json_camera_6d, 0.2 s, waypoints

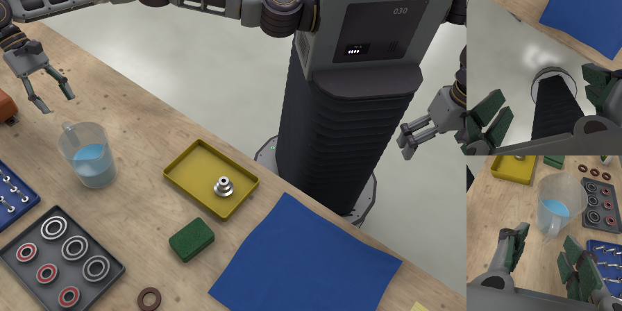R -451 -140 975, 45 81 36, -71 58 -41, 58. L 406 -15 781, 0 58 81, -99 8 -6, 112. Camera 879, 0 -58 -81
{"right": {"position": [-0.451, -0.140, 0.975], "rotation": [0.544, 0.065, -0.837, -0.705, 0.576, -0.413], "gripper": 0.058}, "left": {"position": [0.406, -0.015, 0.781], "rotation": [0.103, 0.809, -0.579, -0.995, 0.083, -0.062], "gripper": 0.112}}

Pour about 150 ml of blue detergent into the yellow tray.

{"right": {"position": [-0.465, -0.125, 0.981], "rotation": [0.527, 0.042, -0.849, -0.711, 0.569, -0.413], "gripper": 0.058}, "left": {"position": [0.406, -0.016, 0.781], "rotation": [0.103, 0.808, -0.580, -0.995, 0.082, -0.062], "gripper": 0.112}}
